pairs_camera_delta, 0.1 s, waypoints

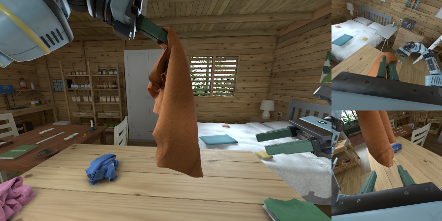R 251 81 311, -87 30 40, 35 -20 92, 60. L -2 -181 316, 88 35 32, 26 20 -94, 5. Base. Head 5 12. Camera 1337, 0 -98 -21

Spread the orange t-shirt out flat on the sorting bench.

R: position x=-1 y=+0 z=+0 rotation rx=-0.1 ry=+0.0 rz=-0.1 | L: position x=-1 y=+1 z=+0 rotation rx=+0.2 ry=+0.3 rz=+0.7 grip=+1 | base forward=+0 left=+0 turn_left=+0.0 | head pan=+0.5 tilt=+0.5
